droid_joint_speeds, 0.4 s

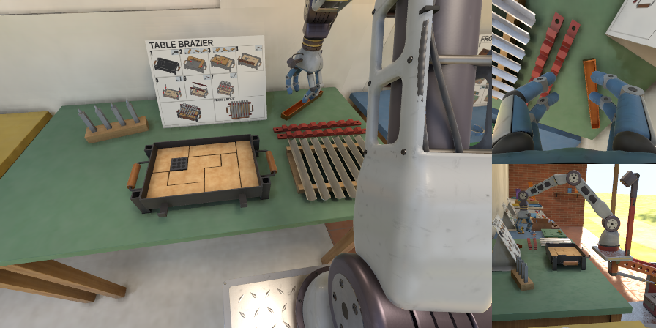R joints 10 38 80 0 62 -39, 935 -108 129, -1 1 -100, 88 48 -1, 53, tips 18 -35 146, 18 33 146, -18 33 146, -18 -33 146. Torso joints 355. Base. Camera 308 179 503, 65 -9 -76, -14 -99 0

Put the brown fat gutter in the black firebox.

[0.10, 0.52, -0.78, -0.01, 0.23, -0.36, 0.58, 0.000, -0.019, 0.003, 0.000, 0.033, 0.007, 0.000, 0.033, 0.007, 0.000, -0.034, 0.007, 0.000, 0.000, 0.000, 0.000]
